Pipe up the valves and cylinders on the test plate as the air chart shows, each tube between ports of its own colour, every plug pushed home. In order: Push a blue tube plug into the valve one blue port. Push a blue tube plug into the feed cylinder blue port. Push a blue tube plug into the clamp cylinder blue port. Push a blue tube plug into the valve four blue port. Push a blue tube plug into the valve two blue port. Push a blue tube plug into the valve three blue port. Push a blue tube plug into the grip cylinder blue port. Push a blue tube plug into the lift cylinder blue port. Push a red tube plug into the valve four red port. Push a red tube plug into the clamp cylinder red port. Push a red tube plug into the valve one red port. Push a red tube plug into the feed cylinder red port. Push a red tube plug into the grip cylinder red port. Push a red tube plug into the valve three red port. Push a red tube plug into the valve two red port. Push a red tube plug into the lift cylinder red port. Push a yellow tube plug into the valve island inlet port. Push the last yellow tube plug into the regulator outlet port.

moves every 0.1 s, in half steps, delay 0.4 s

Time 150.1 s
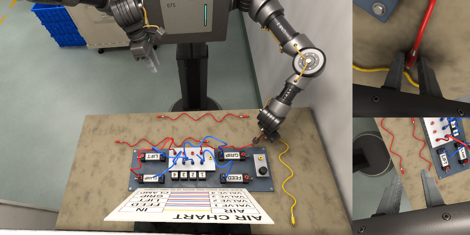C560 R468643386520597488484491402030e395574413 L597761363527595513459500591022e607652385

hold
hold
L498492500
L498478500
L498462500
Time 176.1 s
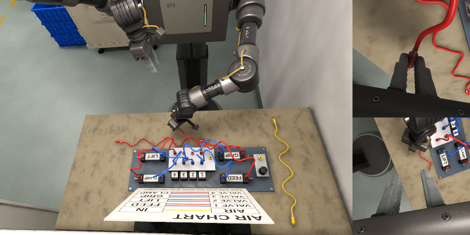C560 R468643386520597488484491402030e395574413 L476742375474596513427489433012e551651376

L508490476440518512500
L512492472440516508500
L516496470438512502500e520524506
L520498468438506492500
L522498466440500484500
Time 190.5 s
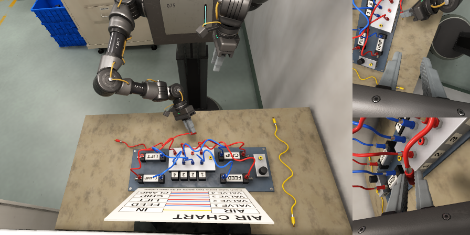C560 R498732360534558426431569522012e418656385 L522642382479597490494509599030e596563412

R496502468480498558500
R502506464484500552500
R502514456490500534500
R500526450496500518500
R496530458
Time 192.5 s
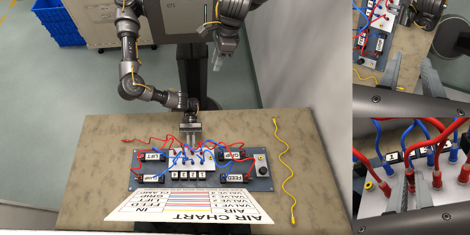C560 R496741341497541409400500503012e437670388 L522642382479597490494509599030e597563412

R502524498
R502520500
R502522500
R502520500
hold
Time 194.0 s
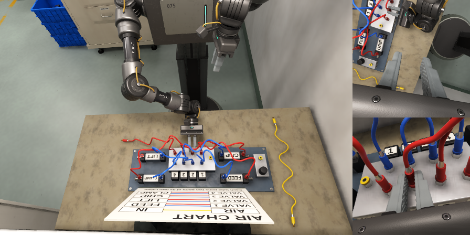C560 R497745340497542409400500503012e440672389 L522642382479597490494509599030e597563412

hold
R500500498498500500500
hold
R500500504500500500492
R500494522
R500486546
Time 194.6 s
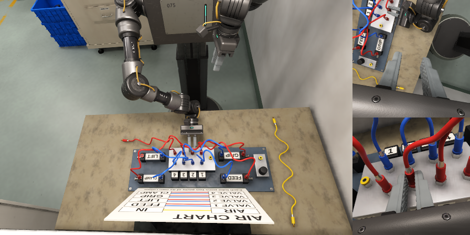C560 R497745340497542409400500503019e440671389 L522642382479597489494509599030e597563412

R494482568500498502500
R480482576504494506500
R448492558512484516500
R416504536520474526500
R404508518524468532500
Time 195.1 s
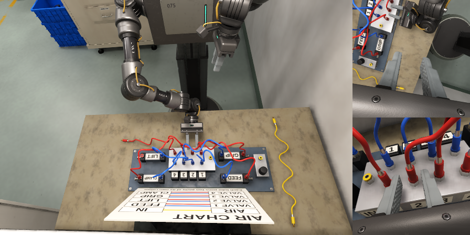C560 R497744345497541409400500503030e439672389 L522642382479597490494509599030e597563412

R406508512526466536500
R412502510524464540500e428426492
R414496508524464542500e436424498
R416488506524466544500e430442508
R418480504522468544500e432454514
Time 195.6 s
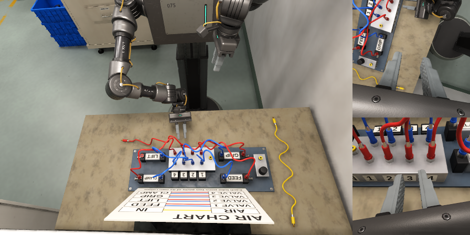C560 R482742358505553415403484484022e421667388 L522642382479597490494509599030e597563411

R418478504524468544500e440460518
R424482506526470544500e462462512
R430484506528472546500
R436486504530472544500
R440490502536474544500
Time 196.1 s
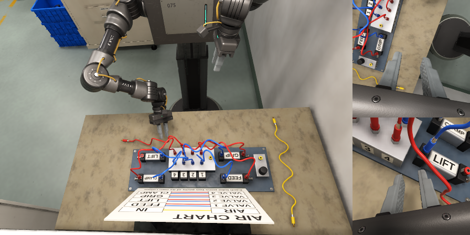C560 R459740360506571430425457450022e403650388 L523642382479597490494509599030e597563411

R444496502540478540500
R444500502546482538500
R440504502550488534500
R432502506552496530500
R422500510552504526500
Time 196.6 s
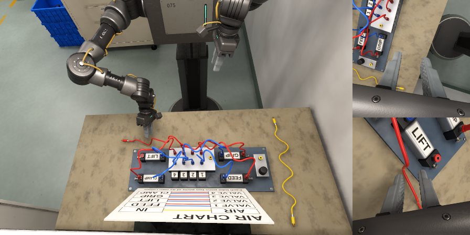C560 R441736362490587451462451421022e398637388 L522642382479597490494509599030e596563411

R414500516546510518500
R410506518538514512500
R424524514524510508500
R446540508510504504500
R468542506
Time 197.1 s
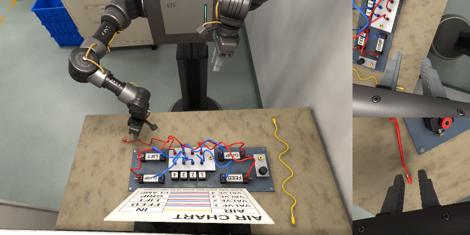C560 R423736363466594491480483403022e404632386 L522642382479597490494509599030e596563411

R486532502
R498516502
hold
hold
hold
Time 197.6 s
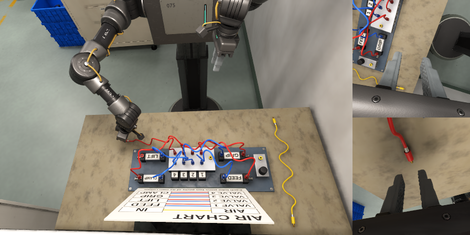C560 R406743366461591511474501403022e402638387 L522642382479597490494509599030e597563411

hold
hold
R498514502500498496500
R494530504498496494500
R488544506498494492500e472534516
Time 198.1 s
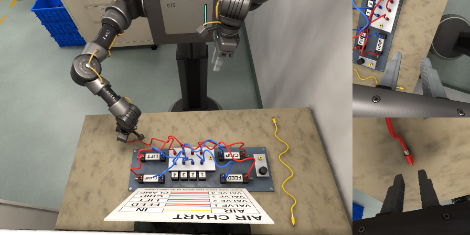C560 R406745366460591511474500403022e402639387 L522642382479597490494509599030e597563411

R486552504498492490500e462546524
R488550504498492490500e468548522
R492542502498494494500e482536516
R496532502e494530510
R500522502e496522508
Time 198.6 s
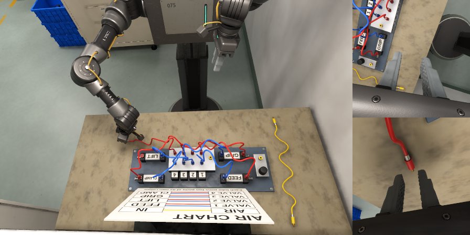C560 R404751367464593509477501403022e398643389 L523642382479597490494509599030e597563411

hold
R500502500
hold
R500500500500500498478
hold
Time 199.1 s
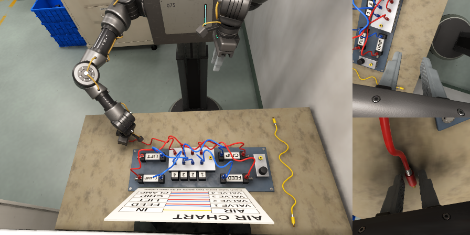C560 R402761367468594507481501402022e394653392 L522642382479597490494509599030e597563411

R500500500
hold
hold
hold
R500498502
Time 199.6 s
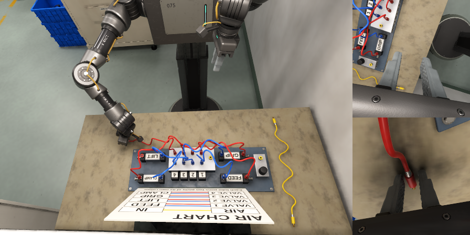C560 R402761367469595507481501402018e394653393 L522642382479597490494509599030e597563411

R500486502
R498470502
R498456500
R500448498
R502452498
R500460498
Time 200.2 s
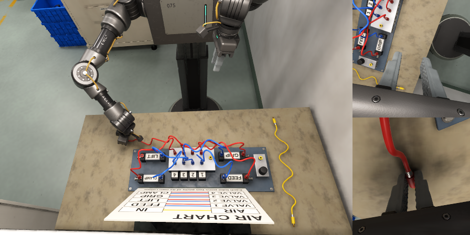C560 R402760367469595507481501402012e393652393 L522642382479597490494509599030e597563411

R500476498
hold
R500500500
hold
R500496500
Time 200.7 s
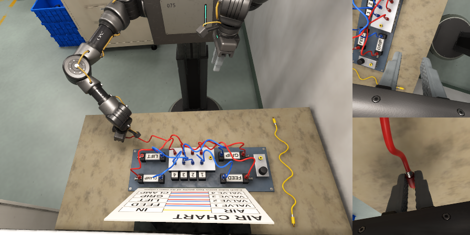C560 R402748367469595506481500402012e390644393 L522642382479597490494509599030e597563411

R500478500
R502460500496502496500
R506458498488508480500
R508466494480514464500
R512472492472520454500
R518476492468522452500
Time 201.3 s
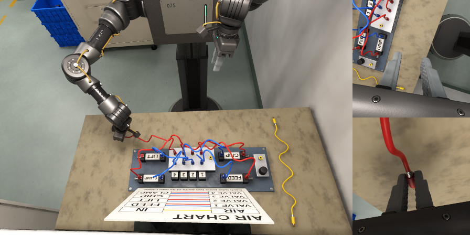C560 R402746367469595507481501402012e389642393 L522642382479597490494509599030e597563411

R526478488466526454500
R536480486464528456500
R542486482464528456500
R542494480464528454500
R540498478466528454500
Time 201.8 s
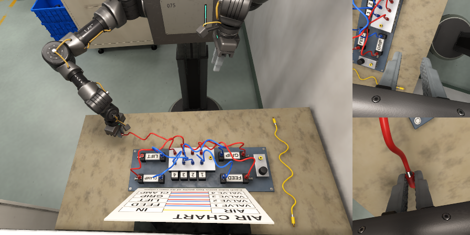C560 R405737365498599490466490406012e368638409 L522642382479597490494509599030e597563411

R536496478466530454500e474542560
R532494476466530452500e482544552
R530494474468530454500
R530492472468532456500
R528494470468534460500
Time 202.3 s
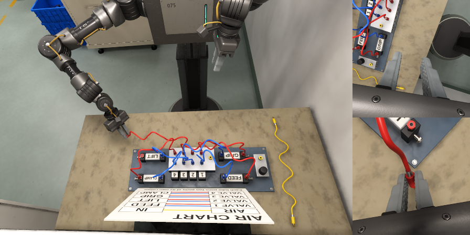C560 R416734361529586457438483423012e355646428 L523642382479597490494509599030e597563411

R524498460470532466500
R524504450476528476500
R524516446486516486500
R522530448
R518530460
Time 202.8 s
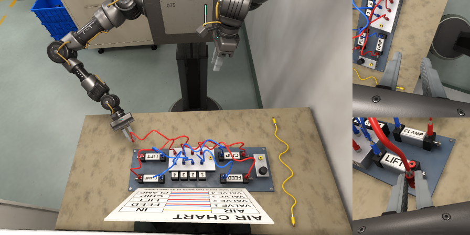C560 R424733353541554427415494448012e354660437 L522642382479597490494509599030e597563411

R512524474
R506514488
R502504498
hold
hold
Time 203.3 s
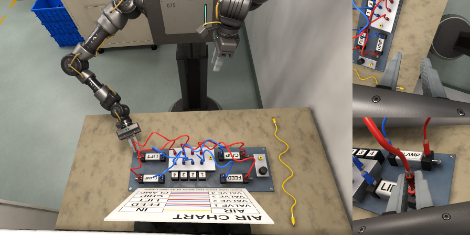C560 R430737340537541416408500460012e363673430 L522642382479597490494509599030e597563411

R506504504
R510510506
R508514504
R504514500
R504514500
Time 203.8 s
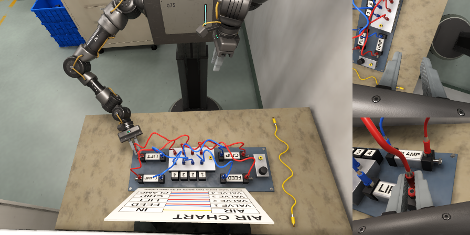C560 R431739339537541416408500460012e364674429 L522642382479597490494509599030e597563411

R504516500
R502518502
R502520502
R502522502
R502526500
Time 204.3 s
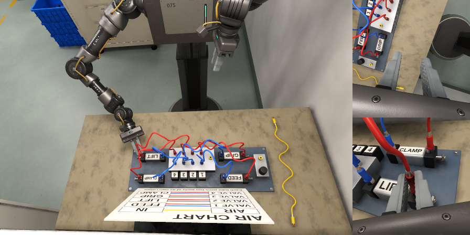C560 R432742339537541416408500460012e366676429 L522642382479597490494509599030e597563411

hold
R502516502504500502500
R502510500
R502504500e498492492
R502500500
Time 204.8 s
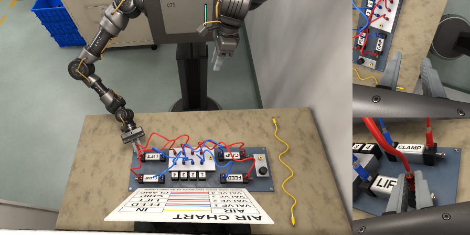C560 R432744339537539416408500460012e367679429 L522642382479597489494509599030e596563411

R500496502
hold
hold
hold
R500500500 L516516500502496502492
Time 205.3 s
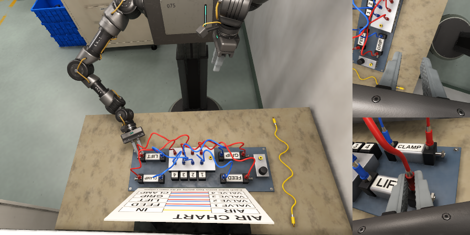C560 R432744339536541416408500460012e367678428 L522642382479597490494509599030e597563412

R500502500500500500518 L534536496506490504500
L554556494510482504500
R500500504 L566572494514476504500e556546484
R492492524 L572584494516470506500e566556484
R482482548 L576590496518466506500e570566486
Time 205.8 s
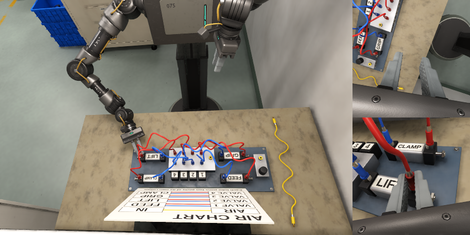C560 R432744339537541416408500460012e367677428 L524644382478597490492508599022e598564411

R472474570 L576590496520464504500
R474464580498498498500 L576590494520462502500
R498438568502482494500 L576586496522460500500
R530412550504466488500 L578584500522458498500e556578500
R548398532506456486500 L580580498522458496500e550578502
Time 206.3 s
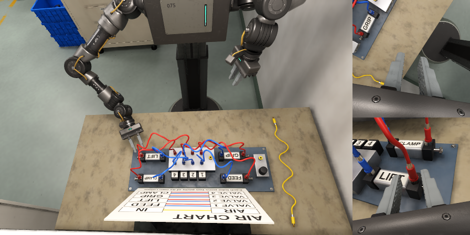C560 R430742346536541416408500460030e364676431 L542665380475597498466493594022e614578407

R556400530508450488500 L584582498522458492500e548580504
R554402532510446492500 L582578496522458490500e536568504
R550406540508446496500 L580578496522458488500e526564502
R546404544508446500500 L578576500522458484500e518560498
R546400544508446506500 L578580502524456480500
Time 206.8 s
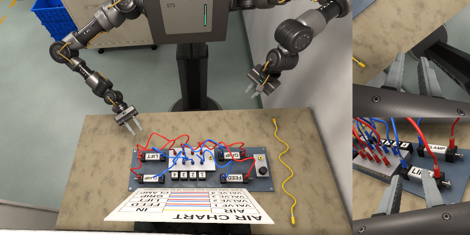C560 R434722361558540429421508439030e352662442 L563688379475596509434476572022e629598406

R542400540508448514500 L576580500524456478500
R538406534506452522500 L574578498522460476500
R536408526506456530500e524422438 L572580498522462472500
R534408522506460538500e540404424 L572584500524462470500
R534408516504470546500 L564582500522466474500
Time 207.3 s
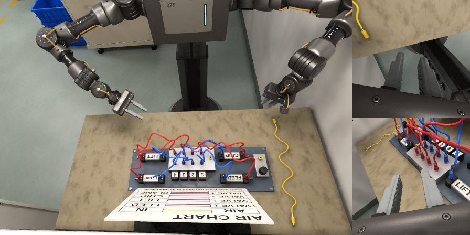C560 R446697372583545467457513411030e349644440 L584709379482596521409475534022e636615406

R536406514502478550500 L556578500518472478500
R540410516498488554500 L546574502510484484500e478558480
R542412518496494556500 L534566502504492492500e488554490
R540416520494500552500 L522552504e496542498
R538422522492504546500 L514538502
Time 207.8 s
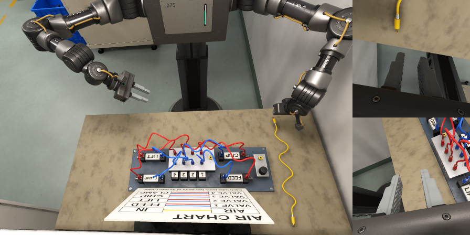C560 R455673378571570496486508401030e356623425 L603731379494592538400494497022e630627398

R534432520492506538500 L506520502
R528442516492506530500e588406502
R520456512494506520500
R514468510496504514500
R508482506
